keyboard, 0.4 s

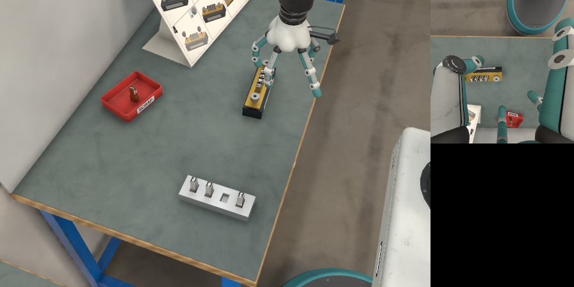R 165 720 779, 0 100 1, -96 0 -28, 109, tips 0 -63 147, 112 -36 130, 37 50 147, -37 50 147, -113 -37 129. Base. Camera 1783, 0 80 61, 100 0 0

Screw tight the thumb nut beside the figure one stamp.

> d5 r6 s3 z34 thumb 0 -14 0 middle 8 12 0 ring -8 11 0
